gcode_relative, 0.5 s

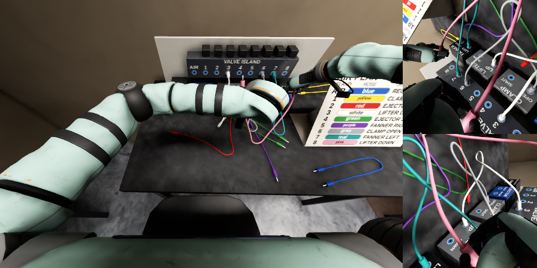R 565 -372 177, 57 -34 -75, 16 94 -31, 4, tips 15 27 90, 16 48 91, 5 39 52. L 498 -137 242, 83 45 -34, -39 89 23, 3, tips 15 -27 90, 15 -48 92, 6 -37 53. Base. Head 0 52. Camera 116 -3 536, 54 0 -84, 0 -100 0

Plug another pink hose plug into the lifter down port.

T1 G91 G1 X13.2 Y-4.0 Z-63.4 A-2.0 B8.2 C-2.3 S0.0
T1 M100 (thumb) 0.7 3.0 -1.1
T1 M100 (index) 0.5 -1.9 -1.6
T2 G91 G1 X-2.3 Y-7.2 Z-10.9 A0.8 B-0.6 C0.3 S0.0
